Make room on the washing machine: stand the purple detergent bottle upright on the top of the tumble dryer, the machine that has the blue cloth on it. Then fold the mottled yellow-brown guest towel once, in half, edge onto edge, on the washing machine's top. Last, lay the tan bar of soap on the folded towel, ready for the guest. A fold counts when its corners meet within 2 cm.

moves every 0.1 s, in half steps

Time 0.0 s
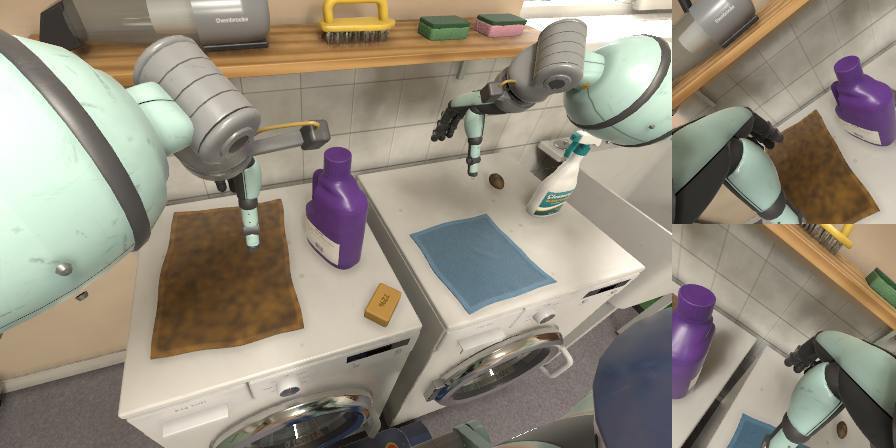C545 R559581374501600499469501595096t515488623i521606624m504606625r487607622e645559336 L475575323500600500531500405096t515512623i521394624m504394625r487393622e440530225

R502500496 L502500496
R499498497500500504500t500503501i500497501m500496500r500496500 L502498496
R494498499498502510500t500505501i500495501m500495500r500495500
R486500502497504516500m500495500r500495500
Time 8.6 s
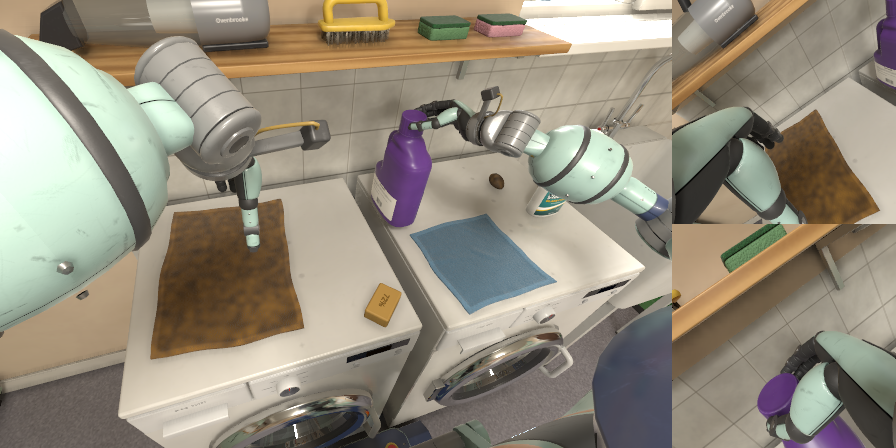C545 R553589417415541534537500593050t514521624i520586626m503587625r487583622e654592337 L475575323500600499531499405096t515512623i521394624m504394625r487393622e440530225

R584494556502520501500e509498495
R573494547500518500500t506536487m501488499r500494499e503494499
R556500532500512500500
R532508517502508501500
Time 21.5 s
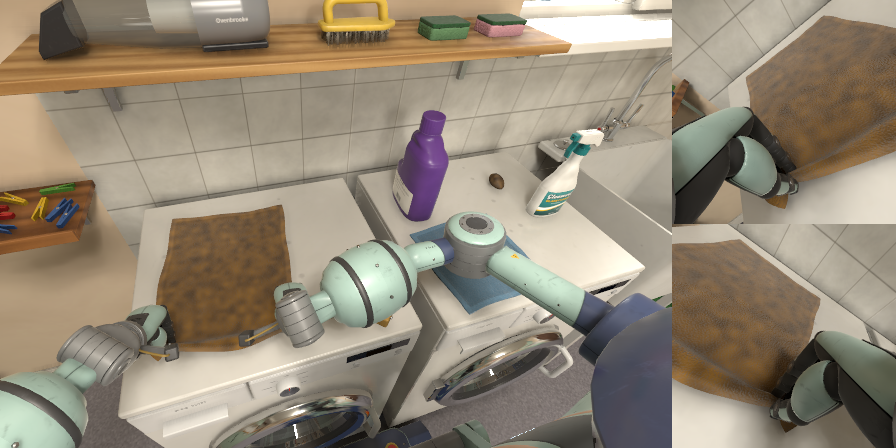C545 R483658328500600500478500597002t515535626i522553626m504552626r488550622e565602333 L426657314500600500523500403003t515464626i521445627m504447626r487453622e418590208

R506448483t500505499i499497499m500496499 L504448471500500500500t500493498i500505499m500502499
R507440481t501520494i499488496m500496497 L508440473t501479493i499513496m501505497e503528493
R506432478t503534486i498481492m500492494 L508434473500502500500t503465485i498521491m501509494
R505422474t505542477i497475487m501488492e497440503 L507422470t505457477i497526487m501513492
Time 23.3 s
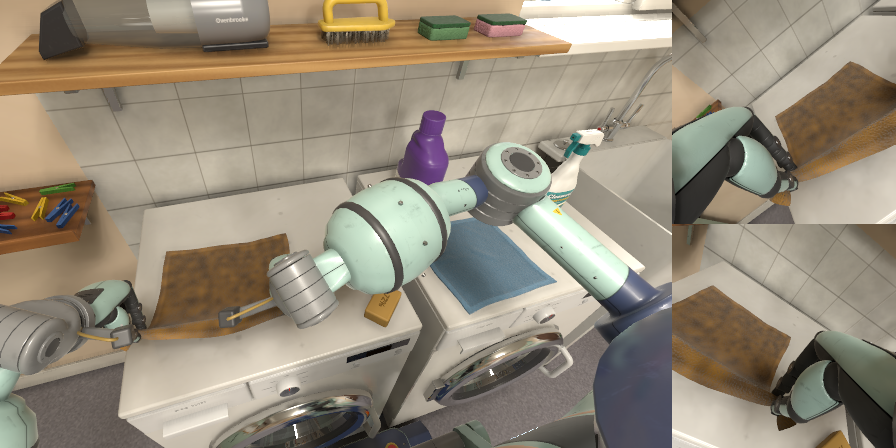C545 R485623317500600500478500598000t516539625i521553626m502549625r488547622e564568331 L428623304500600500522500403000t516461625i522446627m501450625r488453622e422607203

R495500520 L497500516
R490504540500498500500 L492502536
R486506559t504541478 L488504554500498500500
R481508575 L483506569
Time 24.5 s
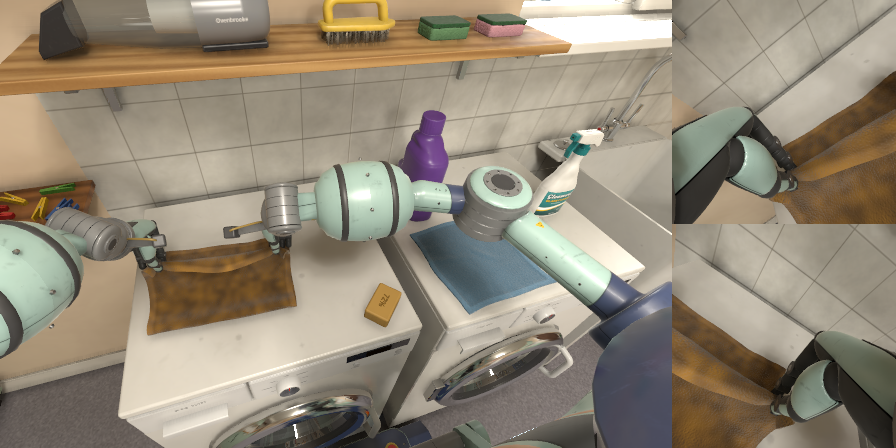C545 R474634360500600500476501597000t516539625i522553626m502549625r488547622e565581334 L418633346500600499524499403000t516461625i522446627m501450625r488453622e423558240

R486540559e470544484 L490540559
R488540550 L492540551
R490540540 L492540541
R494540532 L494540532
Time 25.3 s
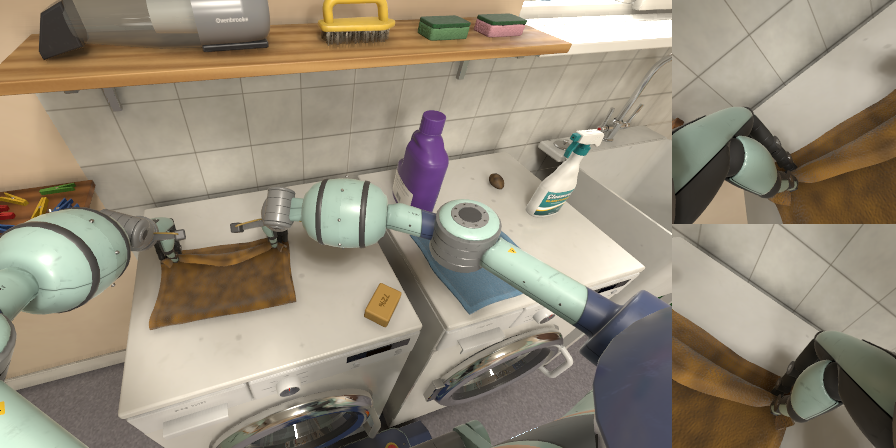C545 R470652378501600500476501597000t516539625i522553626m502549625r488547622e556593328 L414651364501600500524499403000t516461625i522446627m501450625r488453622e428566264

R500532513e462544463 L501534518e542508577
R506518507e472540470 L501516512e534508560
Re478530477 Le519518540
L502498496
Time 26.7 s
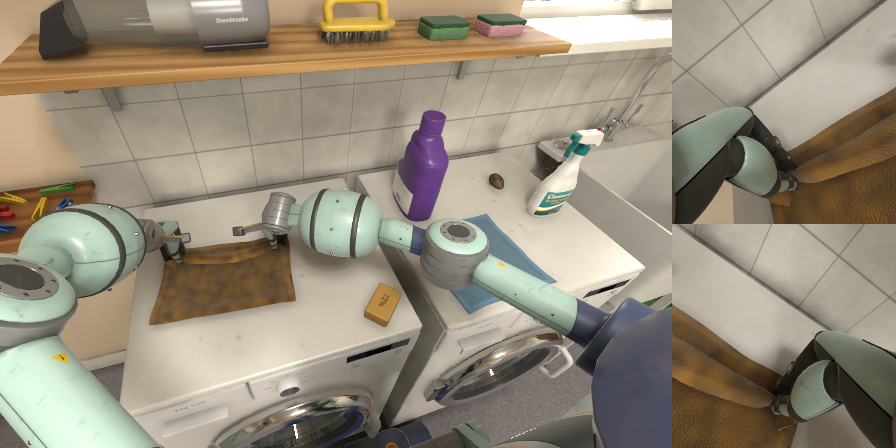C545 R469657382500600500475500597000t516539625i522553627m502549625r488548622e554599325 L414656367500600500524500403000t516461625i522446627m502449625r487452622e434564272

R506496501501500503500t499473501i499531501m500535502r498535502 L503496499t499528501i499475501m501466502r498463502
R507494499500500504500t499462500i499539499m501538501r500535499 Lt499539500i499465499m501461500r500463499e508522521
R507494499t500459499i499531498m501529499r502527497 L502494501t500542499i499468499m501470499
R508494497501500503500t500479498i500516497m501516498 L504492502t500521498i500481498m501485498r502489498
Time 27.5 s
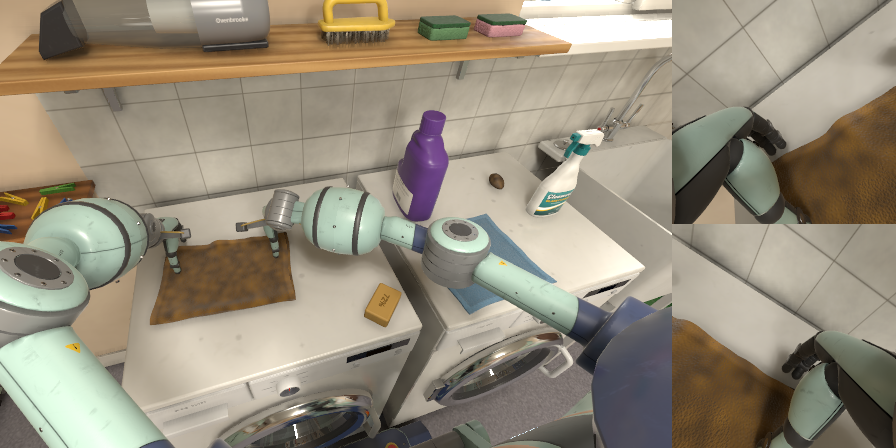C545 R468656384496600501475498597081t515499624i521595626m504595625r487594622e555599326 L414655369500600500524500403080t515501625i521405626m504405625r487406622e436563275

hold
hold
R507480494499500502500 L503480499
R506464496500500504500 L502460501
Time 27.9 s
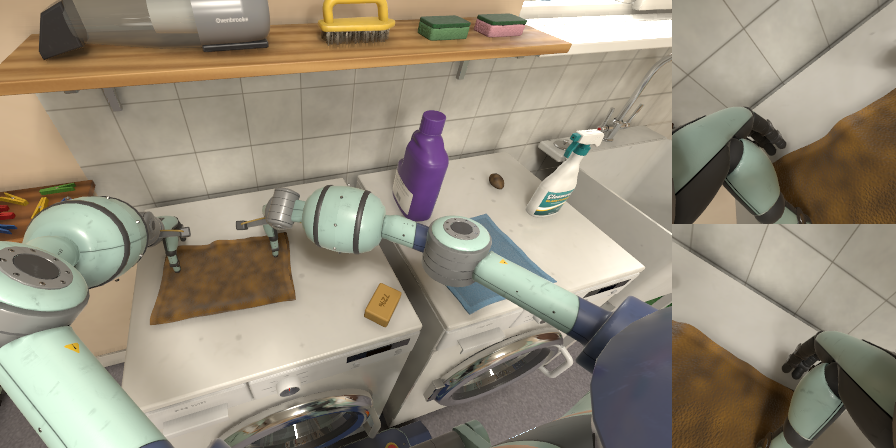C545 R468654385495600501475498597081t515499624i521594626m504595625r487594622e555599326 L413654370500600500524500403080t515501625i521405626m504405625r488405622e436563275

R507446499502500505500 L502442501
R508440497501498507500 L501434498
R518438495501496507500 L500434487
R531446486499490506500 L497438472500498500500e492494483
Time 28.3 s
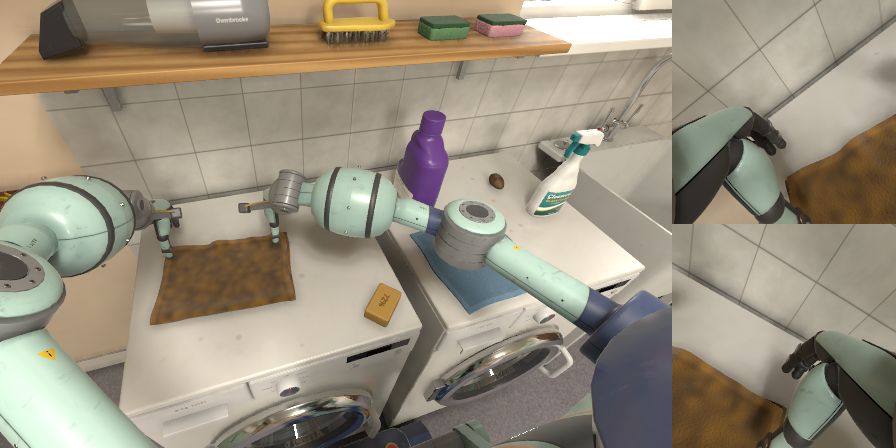C545 R470643385490600502473495596081t515499624i521594626m504595625r487594622e560593331 L413641369500600500524500403080t515501625i521405626m504405625r488405622e436557271

R547464475497484505500 L494448451
R560482466497480505500 L491454434502498501500
R574496455496476505500 L488460415501496503500
R584502446497472503500 L488460402499496502500
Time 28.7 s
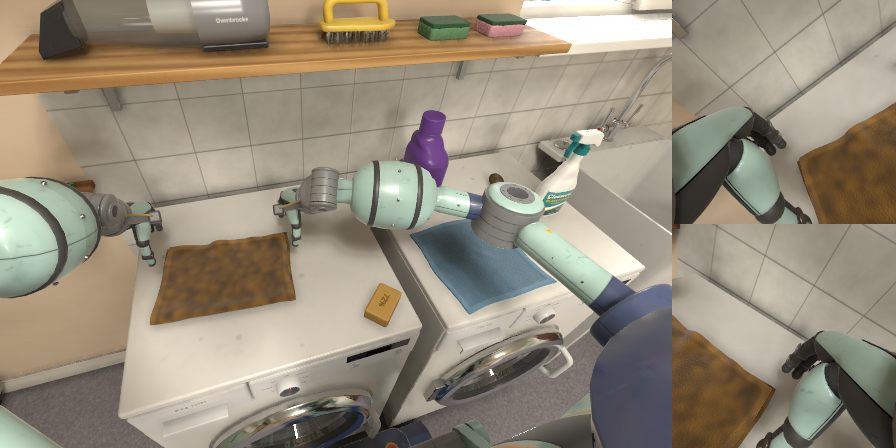C545 R482640378487599498459496591081t515499624i521594626m504595625r487594622e580592342 L410633355500600501527501404080t515501625i521405626m504405625r488405622e433549257

R592504443495470502500 L487458395498496499500
R595506443495470502500 L486456392498496499500e489480424
R594508440493468501500e606530514 L484460396500496500500
R593508442493468501500e603530506 L487464404
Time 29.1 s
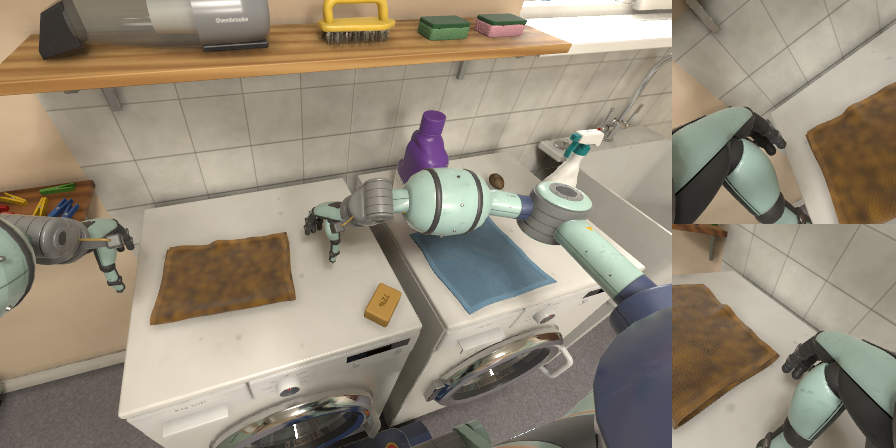C545 R501641366486599492441498580081t515499624i521594626m504595625r487594622e604595348 L407624334500600501529501404080t515501625i521405626m504405625r488405622e431542236

R593510442495468502500e604522500 L490472421497498501500
R593510442495468502500 L492478441497498501500
R593508442493468501500 L494486464
R592508443493468501500 L499494484
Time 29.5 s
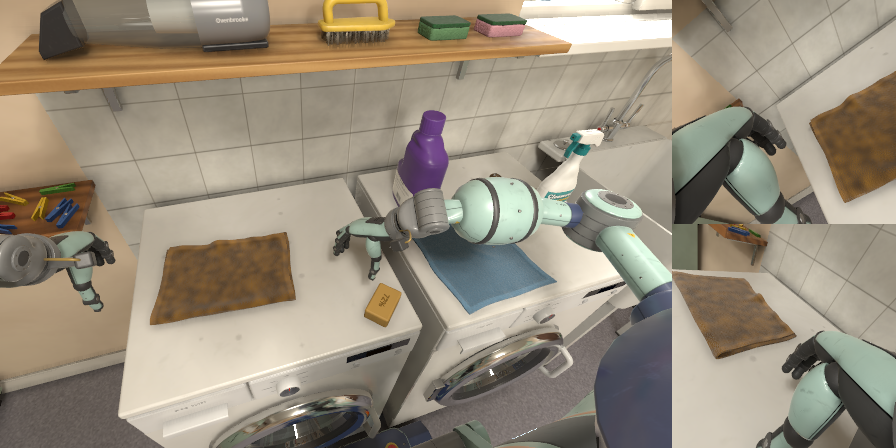C545 R520643354486598485424499565081t515499624i521594626m504595625r487594622e627598346 L406621324500600501530501405080t515501625i521405626m504405625r488405622e431541224

R587508445495468502500
R577508452495472502500
R562506461496478500500
R545504470496484500500 L501496494
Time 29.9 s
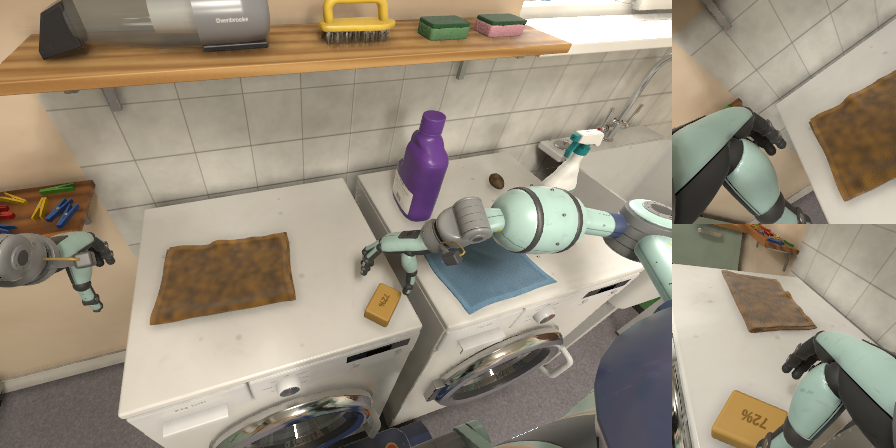C545 R535644346488597480414500551081t515499624i521594626m504595625r487594622e644599341 L406621324500600500530500405080t515501625i521405626m504405625r488405622e431541223

R527502479
R511500490498496499500
hold
hold
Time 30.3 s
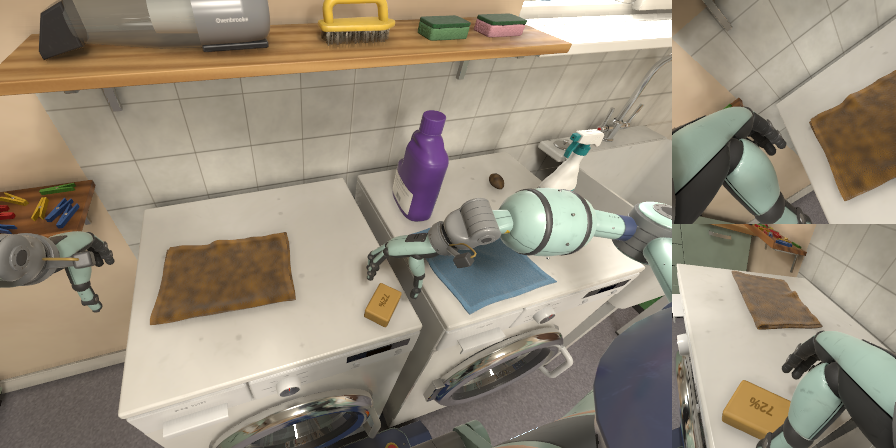C545 R537644344488597478412500548081t515499624i521594626m504595625r487594622e648599340 L406621324500600500530500405080t515501625i521405626m504405625r488405622e431541223

hold
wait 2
L501496494
hold
hold
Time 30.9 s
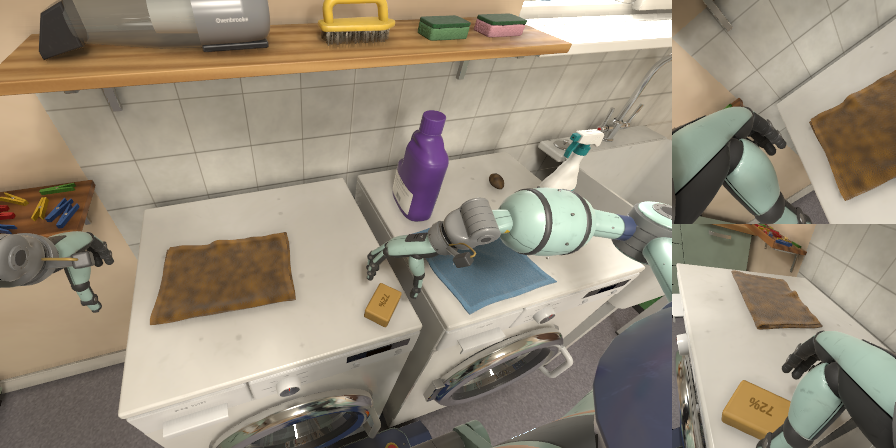C545 R537644344489597478412500548081t515499624i521594626m504595625r487594622e648599340 L406620324500600500530500405080t515501625i521405626m504405625r488405622e431541223

hold
R496508489t500503500i500498500m500497500r500498499
R491520481t500505501i500499500m500499500
R489532475t500514501i500493501m500496500
R489538477t500501500i500498500m500498500
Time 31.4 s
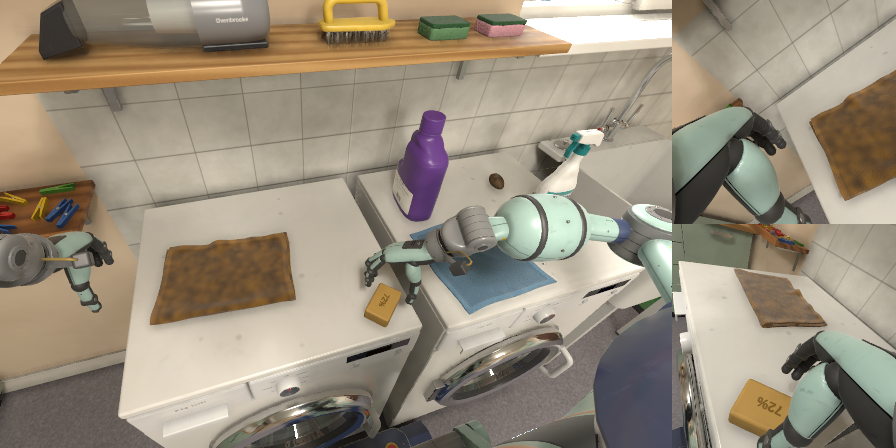C545 R536648341489597478412500548073t515505625i521592626m504593625r487592621e646601340 L406620324500600500530500405080t515501625i521405626m504405625r488405622e431541223

R493542481t500504500i500498500m500498500
R497542488t500494499i500502499m500501500
R497536492502498501500m500501500
R498528495
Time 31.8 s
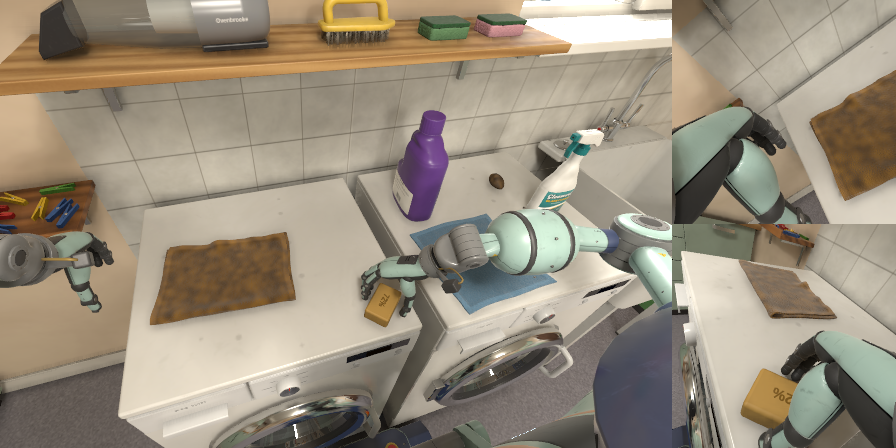C545 R534657339489597479412500548073t515504625i521591625m504592625r487592621e645606340 L406620324500600500530500405080t515501625i521405626m504405625r488405622e431541223

R500516496
hold
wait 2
Rt500504500i500496500m500497500r500495500
Rt500506500i500494500m500495500r500494500
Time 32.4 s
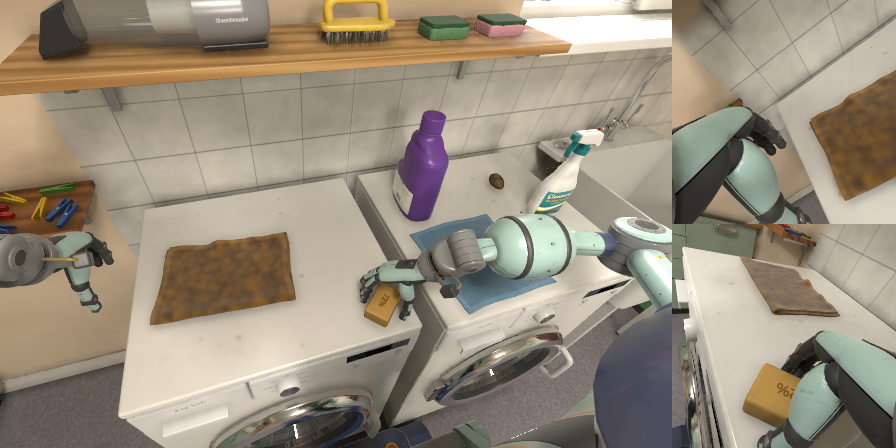C545 R534659339489597479412500547073t515503624i521591625m504591625r487591621e645608339 L406620324500600500530500405080t515501625i521405626m504405625r488405622e431541223

Ri500494500m500495500r500494500
Rt500505500i500494500m500495500r500494500
Rt500505500i500495500m500495500r500495500
Rt500505500i500495500m500495500r500495500
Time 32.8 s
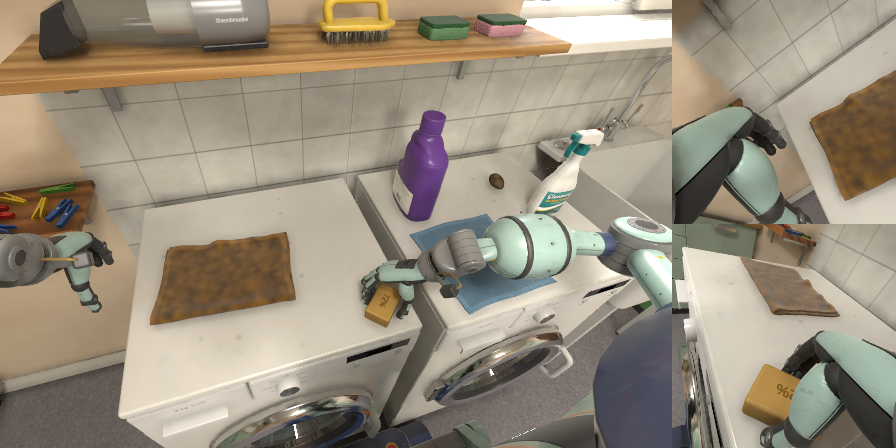C545 R534659339489597479412500547059t515510624i521583625m504585625r487583621e645608339 L406620324500600500530500405080t515501625i521405626m504405625r488405622e431541223

Rt500505500i500495500m500495500r500495500
Rt500504500i500495500m500495500r500495500
Rt500499500i501500500m500495500r500499500
Ri500501500m500495500r500501500
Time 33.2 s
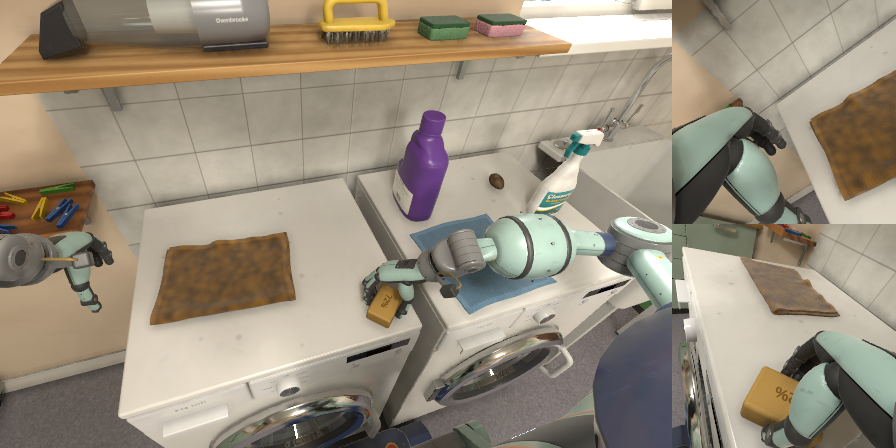C545 R534659339489597479412500547053t515511624i521580625m504579626r487579621e645607339 L406620324500600500530500405080t515501625i521405626m504405625r488405622e431541223

Rt500506500i500497500m500499500r500499500
Rt501519498i499490499m500497499r500498500
Rt502530495i499485498m500494498r500497500
Rt502530494i500484498m500492498r500496500
Rt501530493i500482497m500490498
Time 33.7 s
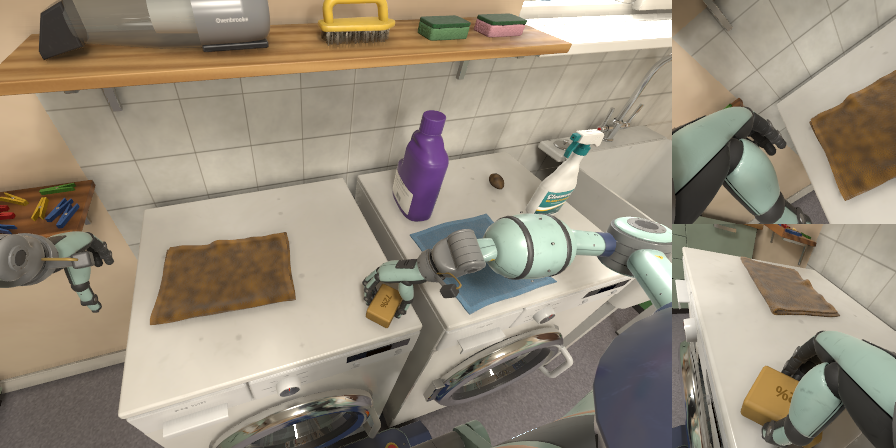C545 R534659339489597479412500547050t516514625i521579625m504579625r487579621e645608339 L406620324500600500530500405080t515501625i521405626m504405625r488405622e431541223

hold
Rr500495499
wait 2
R499484497500504500500
R495464497500508500500
R487442499500510500500
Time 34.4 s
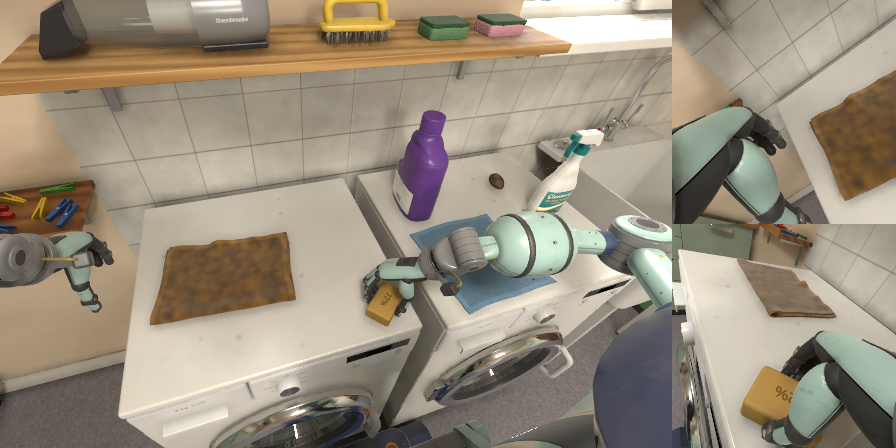C545 R534656339488597479413500550049t516514625i521578625m503578625r487578621e645606340 L406620324500600500530500405080t515501625i521405626m504405625r488405622e431542223

R478434501500514500500
R454444509500520500500e444476525
R426464517500524500500
R406482523500528500500
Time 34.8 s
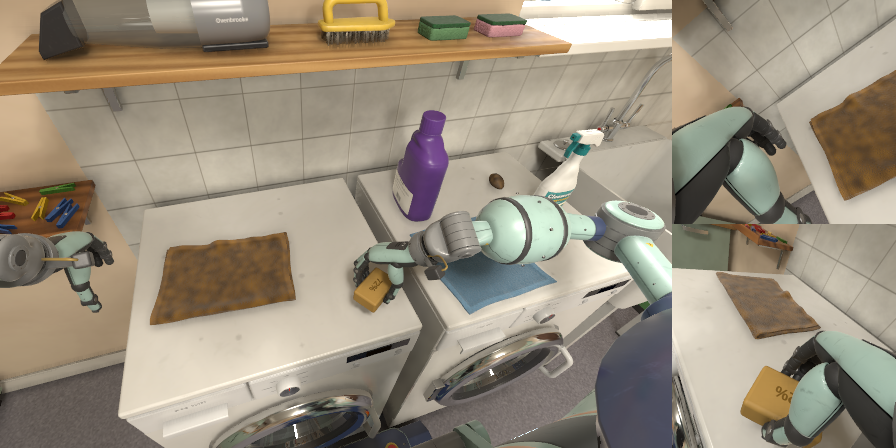C545 R525645341485597481420500561049t516514625i521578625m503578625r487578621e634602344 L406620324500600500530500405080t515501625i521405626m504405625r488405622e431542223

R396492525500530500500
R393498526500530500500t499530493m501490498r501496500
R395500526502530501500
R395498526502530501500
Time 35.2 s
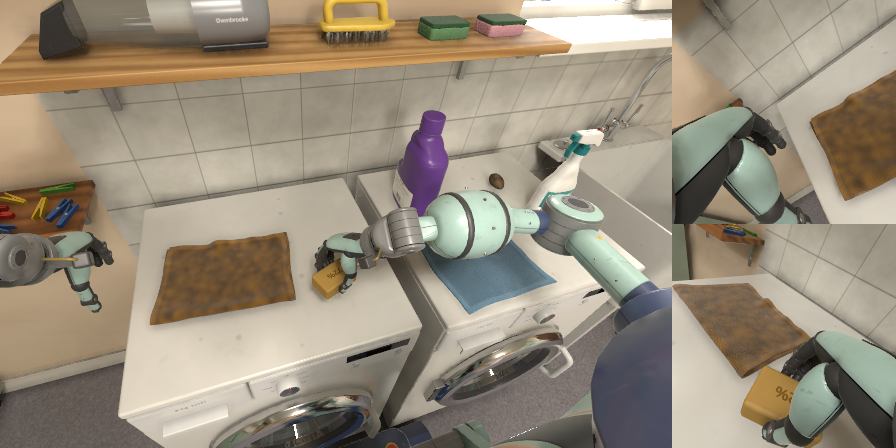C545 R503645347482597484435501576049t515514624i521578625m504579626r487578622e610602347 L406620324500600500530500405080t515501625i521405626m504405625r488405622e431542223

R393498526502530501500
R393498527502530501500
R393500527501530503500
R395500526499530502500
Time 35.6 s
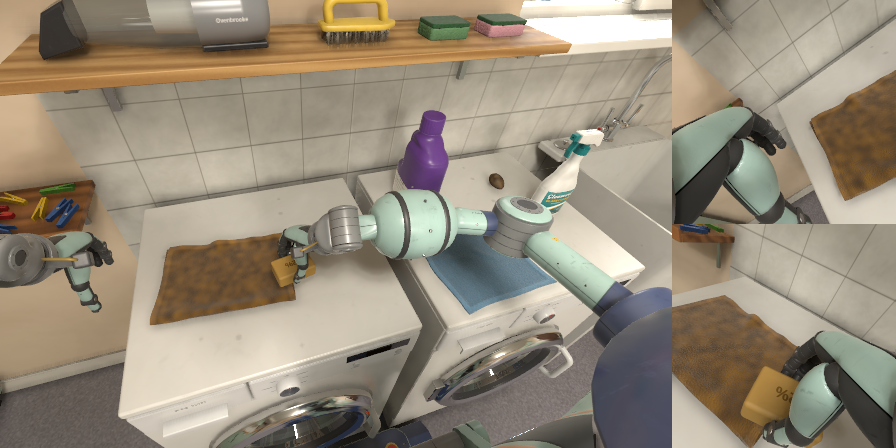C545 R480645354479597488453500588049t515514624i521578626m504579626r488579622e586601343 L406621324500600500530500405080t515501625i521405626m504405625r488405622e431541223

R396502525500530500500e379480448
R404504522502526501500e382478441
R417508521502524501500
R442522515502518501500
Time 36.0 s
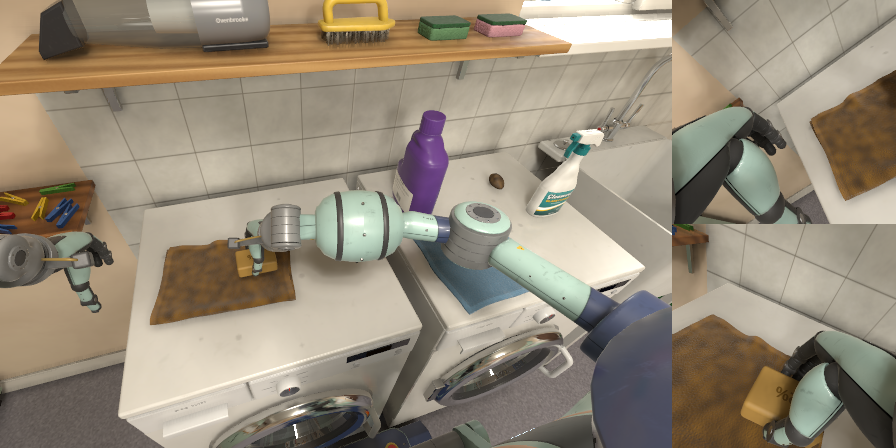C545 R460646359477597492470501595049t515514624i521578626m504579626r488579622e563597332 L405621324500600500530500405080t515501625i521405626m504405625r488405622e431542223

R465532508502512501500
R488540503
R500538500
R505530498t501529493r500495499
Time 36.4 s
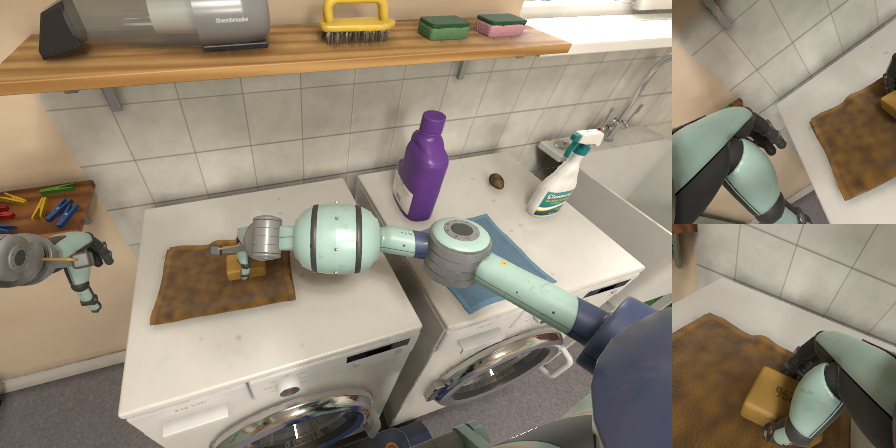C545 R455654361477597494475500597049t515514624i521578626m504579626r488579622e556600326 L406620324500600500530500405080t515501625i521405626m504405625r488405622e431542223

R503520497
R503510497
hold
hold
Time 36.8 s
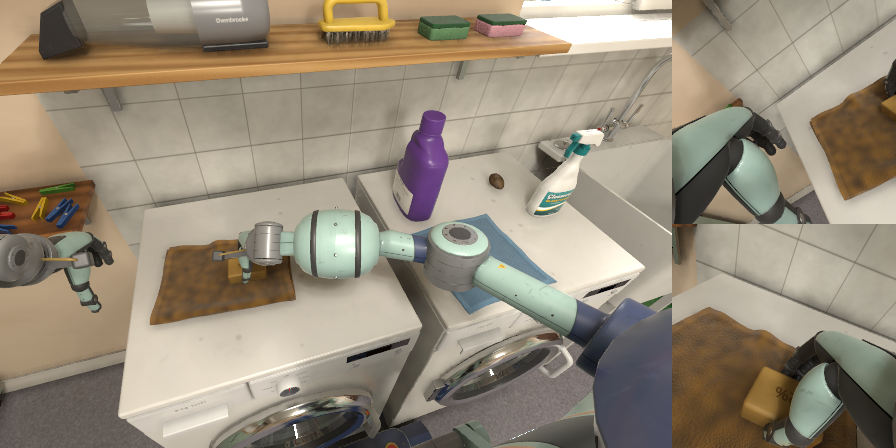C545 R455656361476597494475500597049t515514624i521578625m504578626r487578621e556602326 L406620324500600500530500405080t515501625i521405626m504405625r488405622e431542223

hold
R504502495t501516498i500491499m500495499r500498500
Rt499500500i500500501m500500501r500500501
Rt500499500i500501500m500501500r500501500
hold
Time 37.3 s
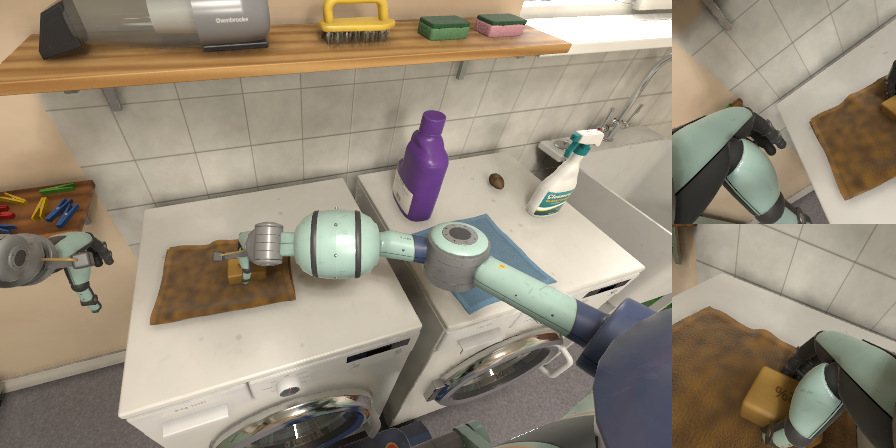C545 R455657361477597494475500597053t515511624i521579626m504579626r487579622e556602326 L406620324500600500530500405080t515501625i521405626m504405625r488405622e431542223

Rt499500500i500501500m500501500r500501499
Ri500501500m500502500r500502500
Rt500496500i500505500m500505500r500505500
Rt500493500i500507500m500508500r500508500
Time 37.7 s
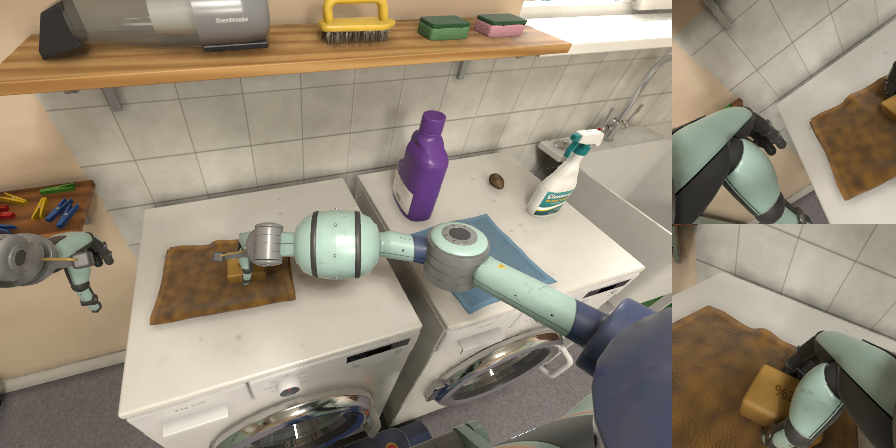C545 R455657361477597494475500597059t515509624i521583626m504583626r487582622e556602326 L406620324500600500530500405080t515501625i521405626m504405625r488405622e431542223

Rt500492500i500509500m500508500r500509500
Rt500496500i500505500
Rt500499500
hold
R503488495t500501500
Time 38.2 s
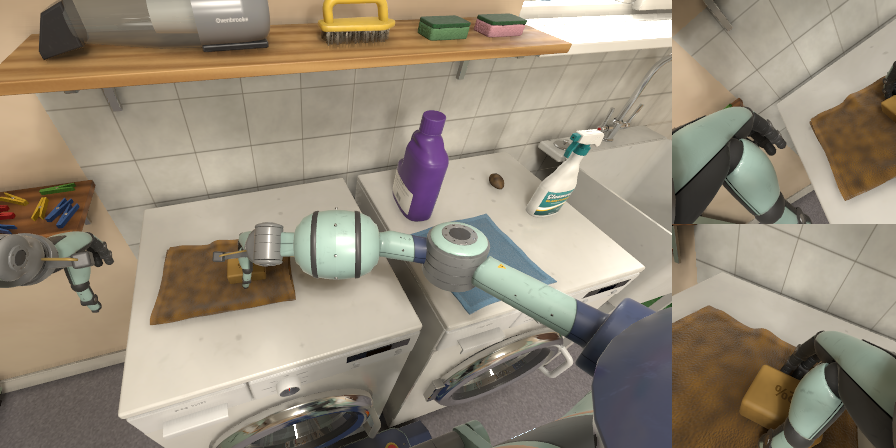C545 R455657361477597494475500597071t515503624i521589626m504589626r487590622e556602326 L406620324500600500530500405080t515501625i521405626m504405625r488405622e431542223

R503474495
R504454495
R508438497
R521430497
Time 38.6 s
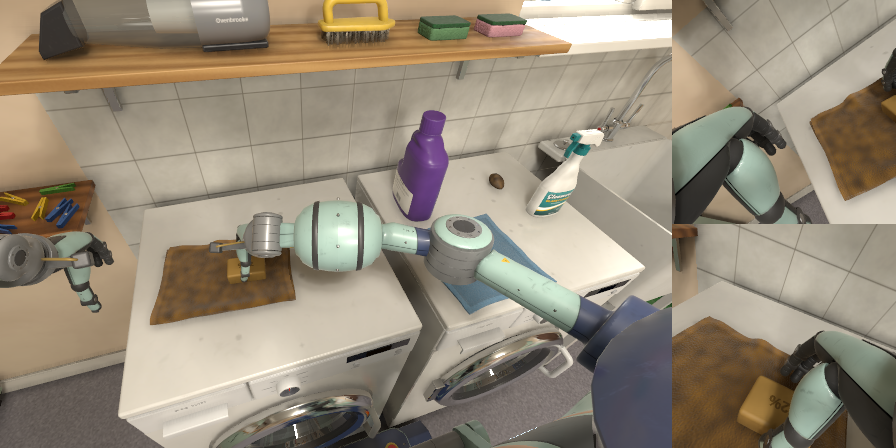C545 R455649361477597494475500597070t515504624i521589626m504589626r487590622e556598328 L406620324500600500530500405080t515501625i521405626m504405625r488405622e431542223

R541432497501500498500
R565438497
R584444499502498496500
R595450500501498494500e577488544
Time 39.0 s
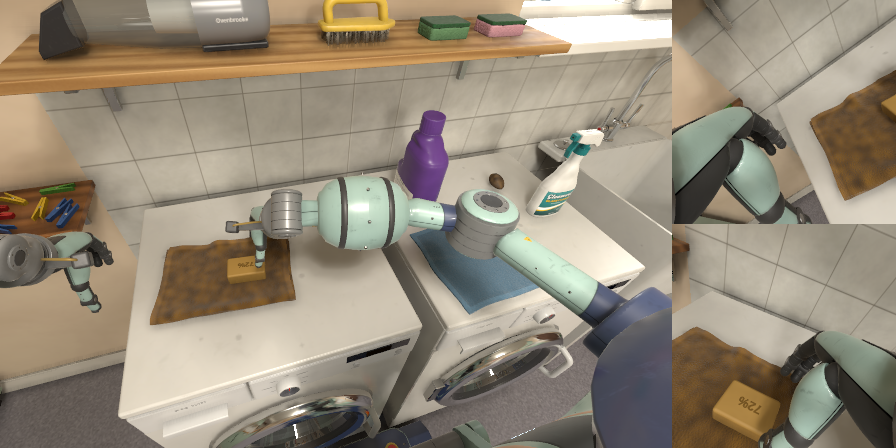C545 R467636361478597495475499597070t515504624i521589626m504589626r487590622e568591336 L406621324500600500530500405080t515501625i521405626m504405625r488405622e431542223

R598452497
R592456496500498496500
R583460497
R566468495500500496500
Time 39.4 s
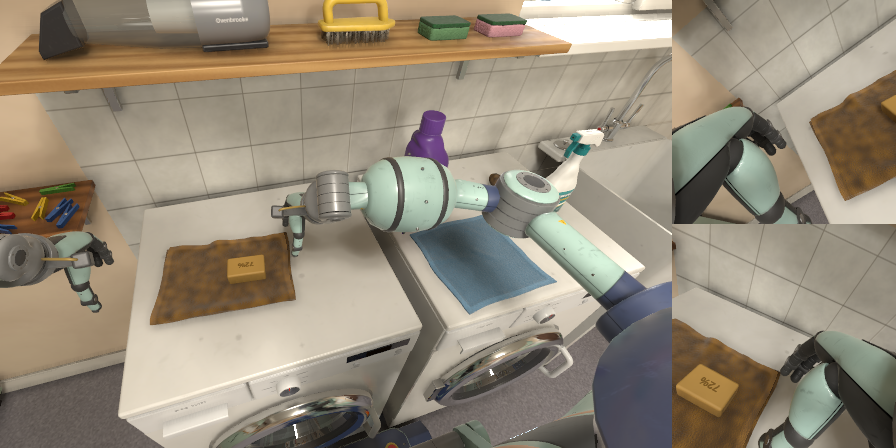C545 R485627361480598495474499597070t515504624i521589626m504589626r487590622e585587344 L406620324500600500530500405080t515501625i521405626m504405625r488405622e431542223

R548478496500500496500
R529486498
hold
R503498497
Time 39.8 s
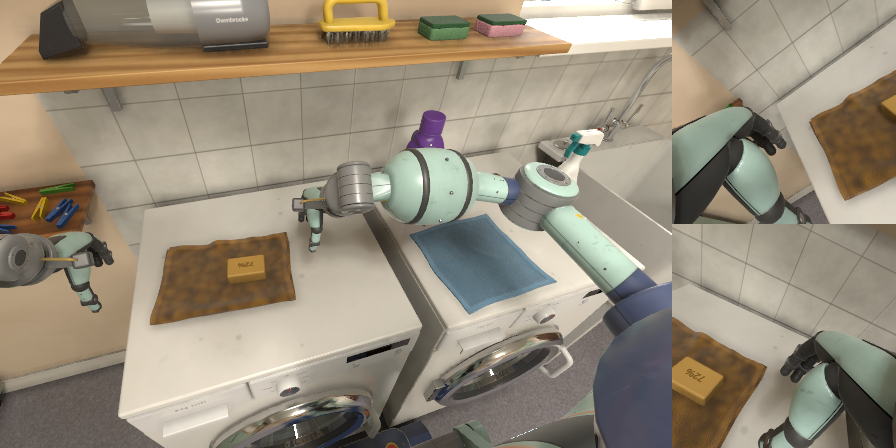C545 R492624361482598495474500597070t515504624i521589626m504589626r487590622e591585345 L406620324500600500530500405080t515501625i521405626m504405625r488405622e431542223

hold
hold
hold
hold
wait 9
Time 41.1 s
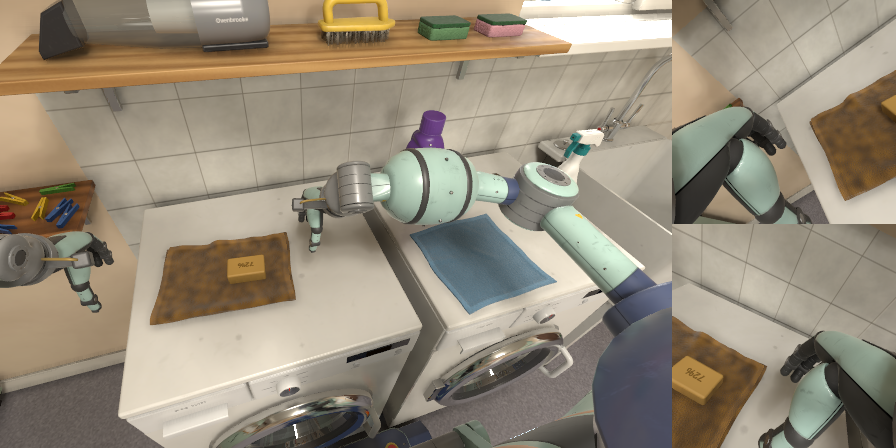C545 R492624361482598495474500597070t515504624i521589626m504589626r487590622e591585345 L406620324500600500530500405080t515501625i521405626m504405625r488405622e431542223

done
